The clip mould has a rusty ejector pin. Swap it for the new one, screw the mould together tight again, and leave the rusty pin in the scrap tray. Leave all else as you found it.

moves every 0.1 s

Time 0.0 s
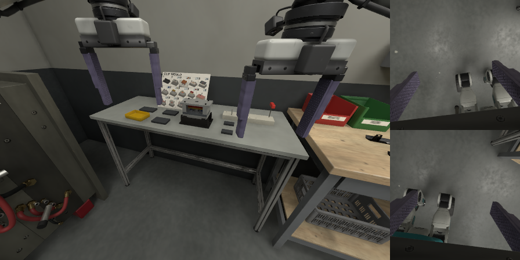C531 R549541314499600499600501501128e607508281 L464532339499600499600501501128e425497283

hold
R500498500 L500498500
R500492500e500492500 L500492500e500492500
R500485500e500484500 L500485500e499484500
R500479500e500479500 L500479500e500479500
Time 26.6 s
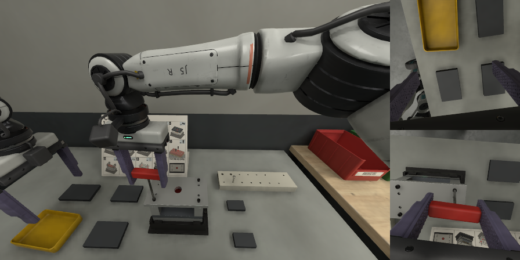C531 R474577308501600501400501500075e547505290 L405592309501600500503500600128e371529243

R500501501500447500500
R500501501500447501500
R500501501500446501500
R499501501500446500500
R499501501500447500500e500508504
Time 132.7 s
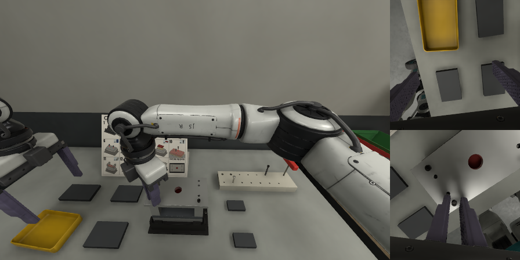C531 R476596308499600500563500423017e550530300 L405592309501600500503500600128e371529243

R500500500501551500500
R500500500500552500500
R499500500500552500500
R500499501500551500500
R500499500500551501500
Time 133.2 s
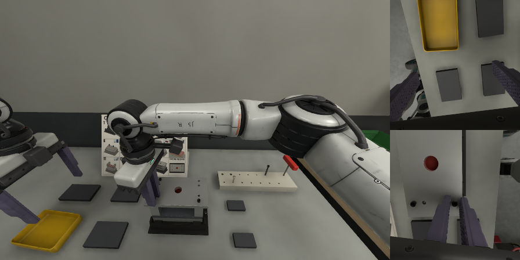C531 R475596308500600501471501404017e549527299 L405592309501600500503500600128e371529243

R500500500500552501500
R500500500500552500500
R499500500500551500500
R499500500500551500500
R500500500500551500500
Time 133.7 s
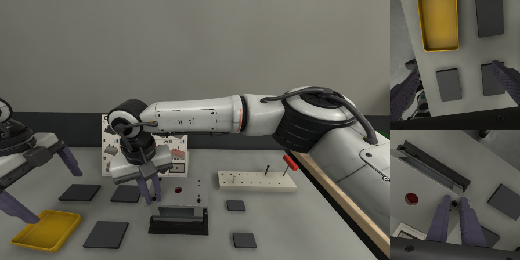C531 R474596308500600501404501472017e549524298 L405592309501600500503500600128e371529243

R500500500500551500500
R500500500500552500500
R500500500500552500500
R500500501500551500500
R500499500500551500500
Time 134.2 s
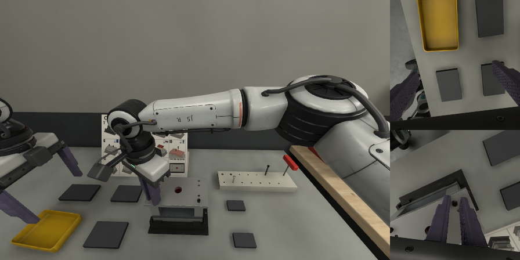C531 R474596309501600501424500564017e549520297 L405592309501600500503500600128e371529243

R500500500500548500500
R500500500500530500500
hold
hold
R500500500499500500483
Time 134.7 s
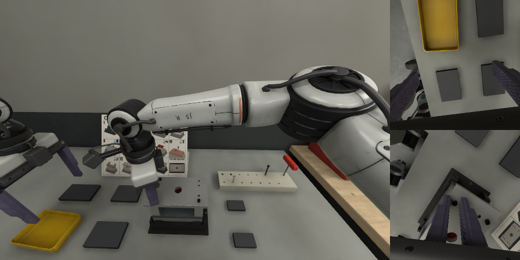C531 R474596309501600500461500592017e548518296 L405592309501600500503500600128e371529243

hold
hold
hold
R500500500501496500500
R500500500501477500500
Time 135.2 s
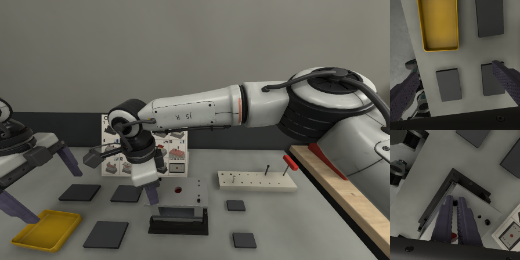C531 R474596309501600500459501591009e548518296 L405592309501600500503500600128e371529243

R500500500500458500500
R500500500500450500500
R500499500500448500500
R500499499500448500500
R500500499500448500500
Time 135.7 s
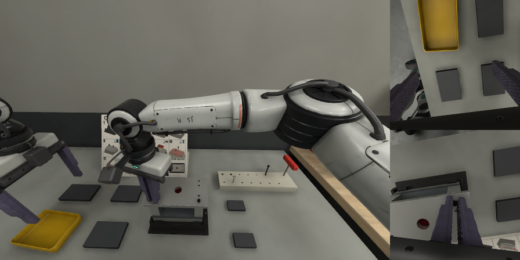C531 R474596309501600501403501523009e549522297 L405592309501600500503500600128e371529243

R500500499499448500500
R500500500499448500500
R500500500500448500500
R500500500500448500500
R500500499500448500500
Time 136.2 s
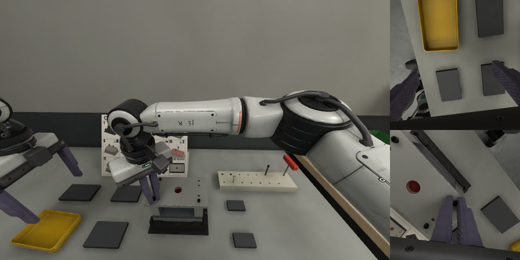C531 R475596308500600501428501431009e549526299 L405592309501600500503500600128e371529243

R500500499500448500500
R500500499500448500500
R500500500499448500500
R500500500499448499500
R500500500500448500500
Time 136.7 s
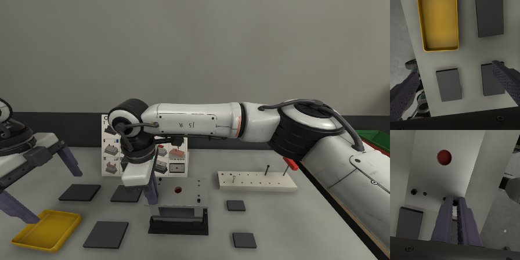C531 R475596308499600500519500402009e549530299 L405592309501600500503500600128e371529243

R500500500500448500500
R500500500500447500500
R500500500500447500500
R500500500500448500500
R500501500500448500500
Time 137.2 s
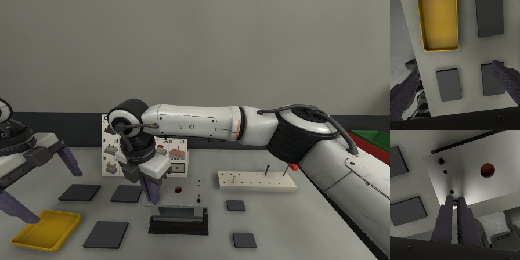C531 R476596309499600499589501455009e550532300 L405592309501600500503500600128e371529243

R500501499500448500500
R500501499500448500500
R500501499500448500500
R500501499500448500500
R500501499500448500500
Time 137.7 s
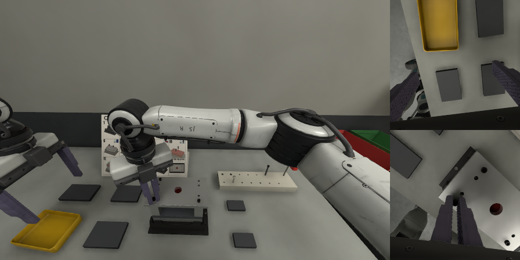C531 R475596309500600499581501558009e550534300 L405592309501600500503500600128e371529243

R500501499500448499500
R500501500500451499500
R500500500500470500500
R500499500500490500500
R500497500
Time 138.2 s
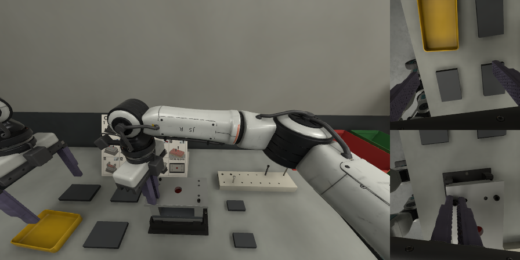C531 R475596310501600499528500596009e549535300 L405592309501600500503500600128e371529243

R500496500
R500495500
R500493500
R500486499
R500477499
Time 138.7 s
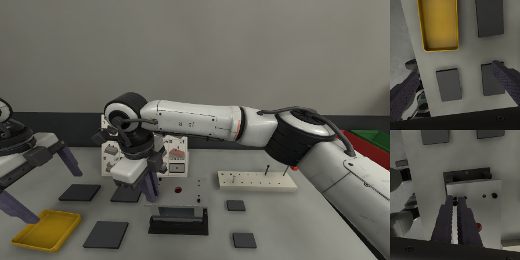C531 R475593309501600499528500596009e549533300 L405592309501600500503500600128e371529243

R499467499
R500460500
R500463501
R500471500
R500484500
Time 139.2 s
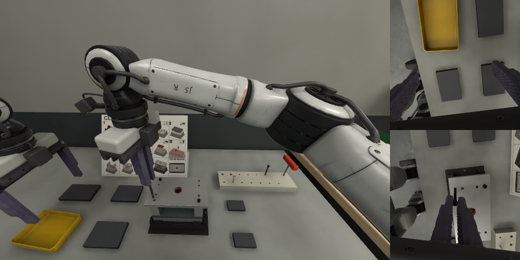C531 R475573309501600499528500596009e547523297 L405592309501600500503500600128e371529243

R500494500
hold
hold
R512500506500511500500
R526500512500523500500
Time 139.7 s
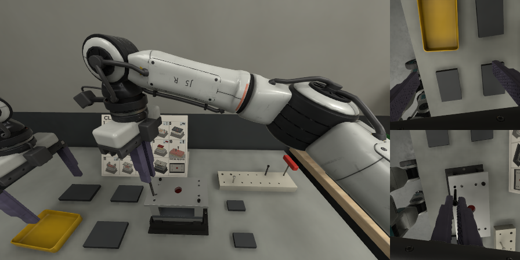C531 R477571310501600500534500594009e549522298 L405592309501600500503500600128e371529243

R538500517499532501500
R545501519499539500500e543495503
R547500520499542499500e543487498
R547499521500542499500e541489496
R546499521500542500500e539494495
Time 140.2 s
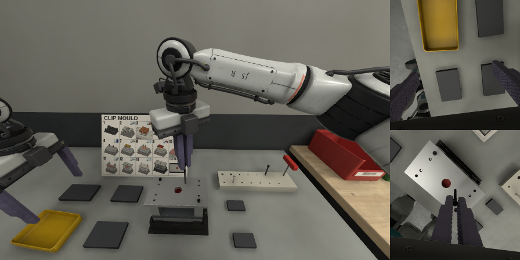C531 R501571321500600499588501548009e571519298 L405592309501600500503500600128e371529243

R547499521500542500500
R547499521500542499500
R546499521500542499500
R545499521500542500500
R545498522500543500500
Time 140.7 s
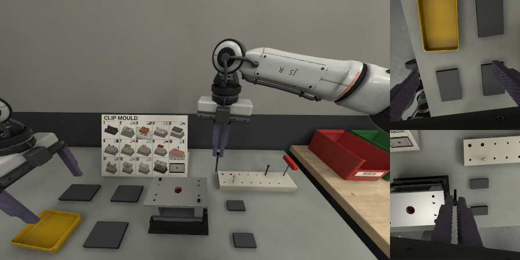C531 R527571331499600499595501469009e590519294 L405592309501600500503500600128e371529243

R546498521500543500500
R546498521500542499500e521497490
R546500521500542499500e518497490
R545500521500542500500e516499491
R546500521500542500500
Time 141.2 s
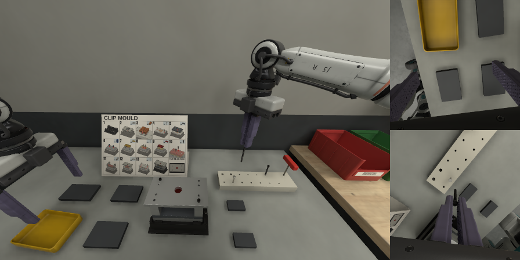C531 R553570342498600500542500409009e602518289 L405592309501600500503500600128e371529243

R546500520501542499500
R546500519501542499500
R544501518500540500500
R535514515500532500500
R523530511500521499500
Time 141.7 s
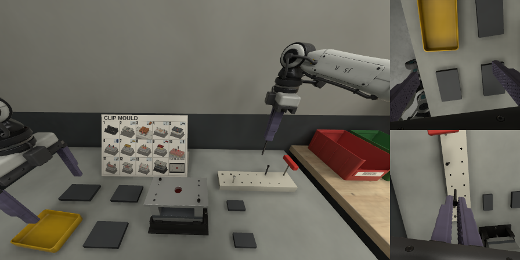C531 R576573352498600501468500405009e607520286 L405591309501600500503500600128e371529243

R512541506501510499500
R504546503
R500543501500500500500
R499537500
R499528500
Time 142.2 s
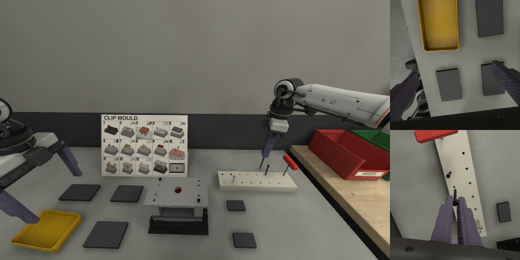C531 R579595354499600501460500408009e610530287 L405592309501600500503500600128e371529243

R500520500
R500510500
hold
hold
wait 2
R499504502
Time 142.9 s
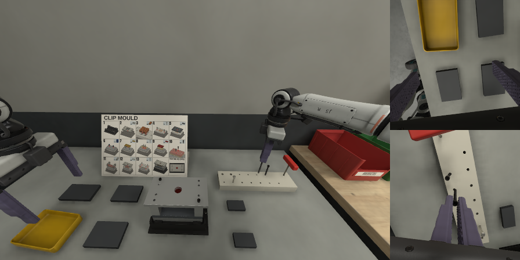C531 R579601354499600501460500408009e611533287 L405592309501600500503500600128e371529243

R498508504
R498509503
R500507501
R501506499
R501505499
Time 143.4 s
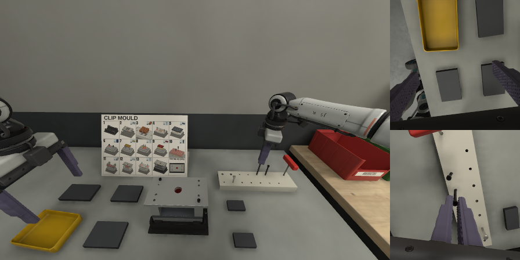C531 R578604355499600501460500408009e610534288 L405592309501600500503500600128e371529243

R500504500
R499503501
R499503500
R500504499
hold
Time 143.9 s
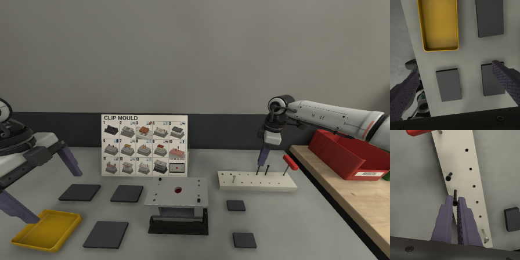C531 R578607355499600501460500408009e610535288 L405592309501600500503500600128e371529243

hold
hold
R500506501
R500513501
R500514500
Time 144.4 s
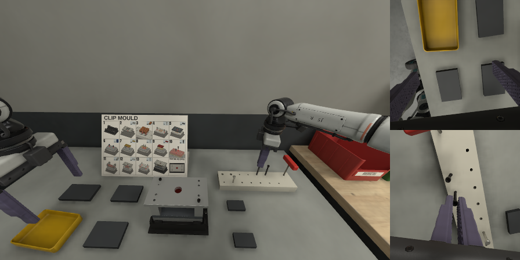C531 R578610355499600501460500408009e610537288 L405592309501600500503500600128e371529243

R500510500501500500514
R500505500501500500511
hold
hold
hold
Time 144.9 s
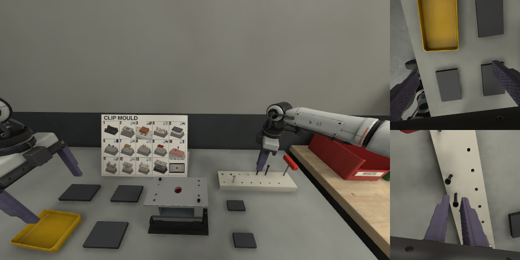C531 R578613355499600501460501408020e610538288 L405592309501600500503500600128e371529243

hold
hold
hold
hold
R499486500
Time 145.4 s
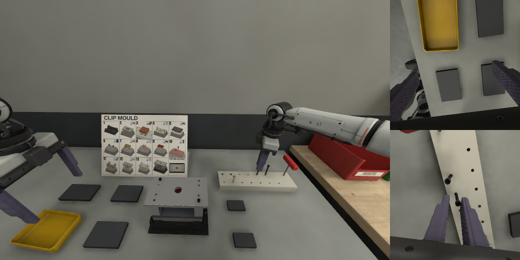C531 R578612355499600501460501408020e610538288 L405592309501600500503500600128e371529243

R495474499500503500505
R479474494500515500500
R462480489499528500500
R454484486499535500500
R452487485500537500500
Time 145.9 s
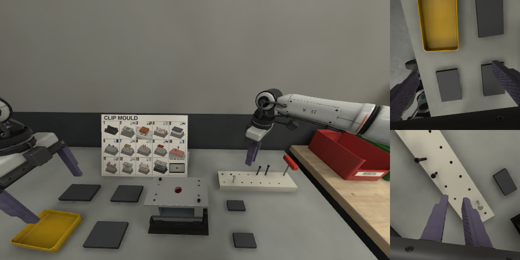C531 R563601351500600501430501429025e607532290 L405592309501600500503500600128e371529243

R452489485500537500500e481488509
R451490486500537500500e477488510
R450490486500537500500e474488510
R451489486500537501503e473488509
R451489485500537501500
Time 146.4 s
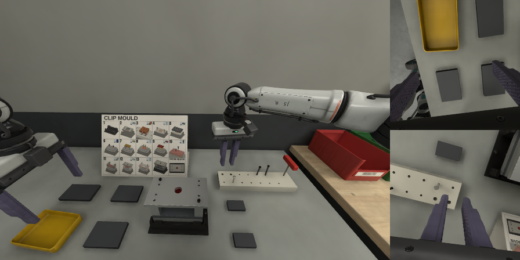C531 R533594343501600502400501498025e594525295 L405592309501600499503501600128e371529243

R450490485500537501500
R450490486500537501500
R450490486499536501497
R451491486500536500500
R451491486500537500500
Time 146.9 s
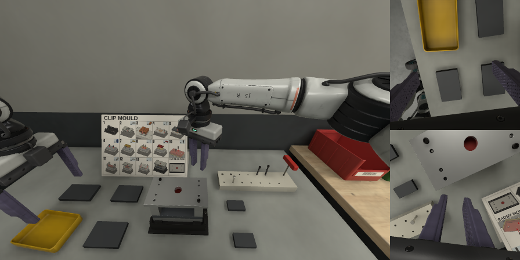C531 R505589335502600501422501563027e574520298 L405592309501600500503500600128e371529243

R451491486500537501500
R451491487500537501500
R450492487500537500500
R452494487500535500500
R465507490500526501500
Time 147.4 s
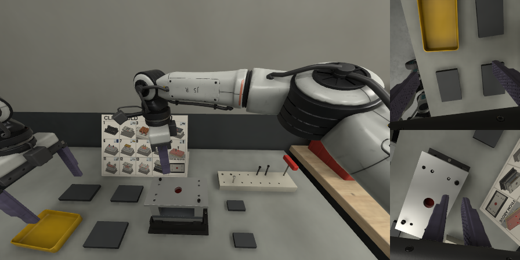C531 R481585329502600499475501597022e549517296 L405592309501600500503500600128e371529243

R480521494501515501500
R491524498500507501500
R497518500500502500500
R500510501
hold
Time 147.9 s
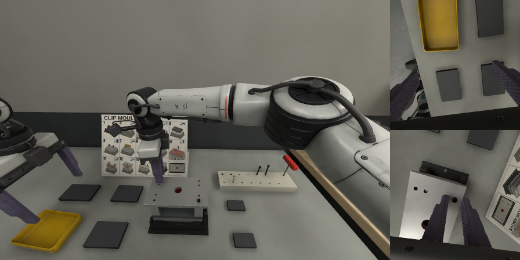C531 R476594328501600499489501599022e544521296 L405592309501600500503500600128e371529243

hold
hold
R498504500500502500500
R497508499500504500478
R498506499
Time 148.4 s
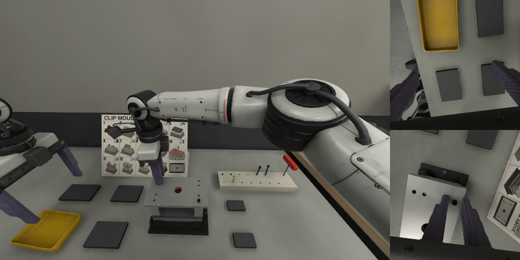C531 R475596328501600499492501600022e543522296 L405592309501600500503500600128e371529243

hold
R500500500
hold
hold
R500500500500497500500
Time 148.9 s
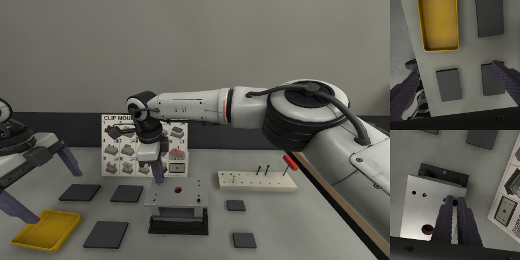C531 R475596328501600499492501600008e543522296 L405592309501600500503500600128e371529243

R500500500500478500500
R500500500500458500500
R500500500500449500500
R499500500500448501500
R499500501500448500500
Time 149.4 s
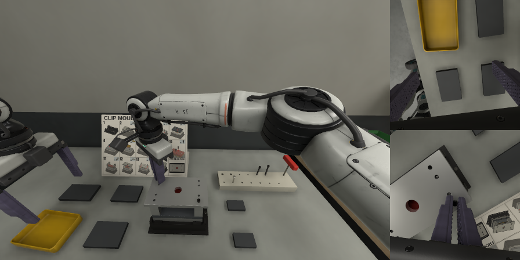C531 R474596327501600500421501561008e544524297 L405592309501600500503500600128e371529243

R499500501500448500500
R499500501500448501500
R499500501500448501500
R499500501500448501500
R499500501500448500500
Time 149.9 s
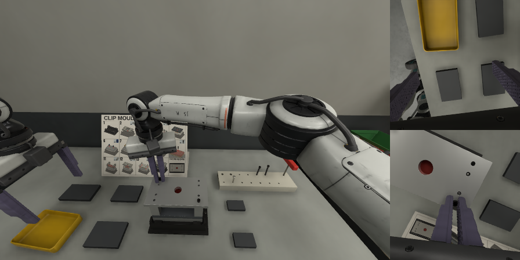C531 R475596326501600501406501467008e544527298 L405592309501600500503500600128e371529243

R499500501500448500500
R498500501500447501500
R498500501500447501500
R498499501500448501500
R498499501500448501500
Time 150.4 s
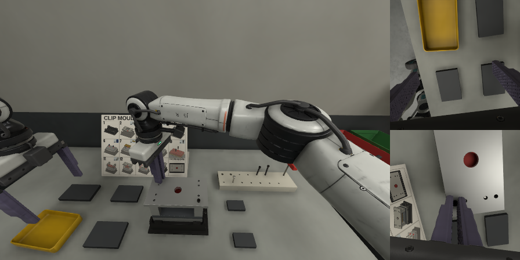C531 R475596326500600501468501405008e544530298 L405592309501600500503500600128e371529243

R499499501500448501500
R498499501500448501500
R498499500500448501500
R499499500500448501500
R499499500500447501500
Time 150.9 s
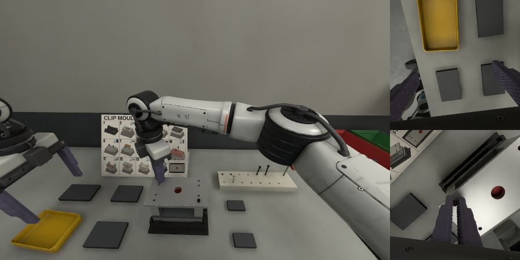C531 R476596326499600500570501428008e545532299 L405592309501600500503500600128e371529243

R499499500500447500500
R499499500500448500500
R499499500500448500500
R499499500500448500500
R499499500500448500500
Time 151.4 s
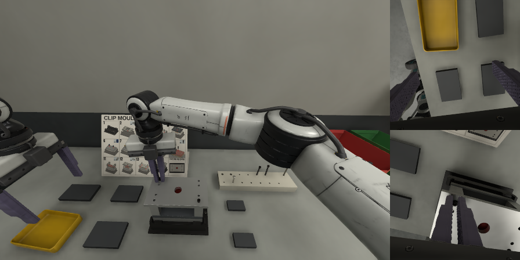C531 R476596327500600499598500520008e545533299 L405592309501600500503500600128e371529243

R499499500500447500500
R499499500500447500500
R499499500500452500514
R499499500500470500509
hold
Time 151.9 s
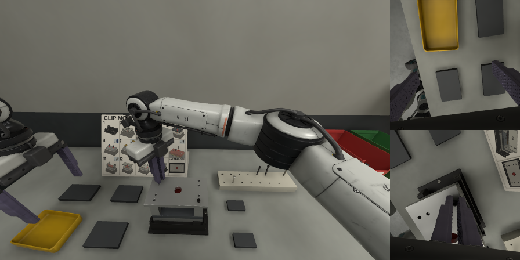C531 R475596328501600499556500583009e545534299 L405592309501600500503500600128e371529243

hold
hold
R501500500
R501500500500500500500
hold
hold
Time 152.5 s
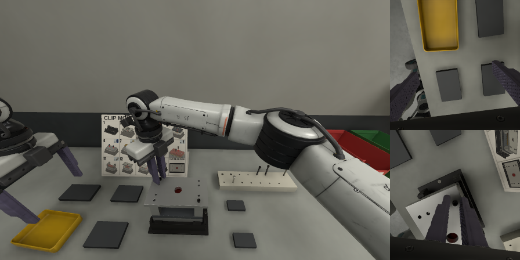C531 R475596328501600499556501583017e545534299 L405592309501600500503500600128e371529243

R500501500500522500500
R500501500500545500500
R500500500500552500500
R500500500500552500500
R500500500500553500500
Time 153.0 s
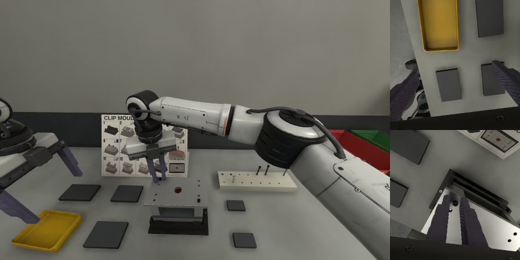C531 R476596327500600499597500524017e545533299 L405592309501600500503500600128e371529243

R500500500500553501500
R500500500500553501500e501493500
R500500501500552500500
R500499500500552500500
R500500500500553500500
